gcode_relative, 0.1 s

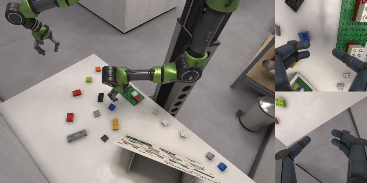R 646 -227 964, -1 0 -100, 100 1 -1, 46, tips 0 -33 146, 12 31 146, -12 31 146. L 322 89 832, 3 -1 -100, -94 -35 -3, 44, tips 0 31 129, 12 -30 131, -12 -30 130. Base. Camera 488 618 1629, -28 -54 -80, -94 33 11

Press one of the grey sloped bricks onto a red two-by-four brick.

T2 G91 G1 X25.2 Y5.9 Z-4.1 A-0.3 B-0.2 C-2.1 S44.8
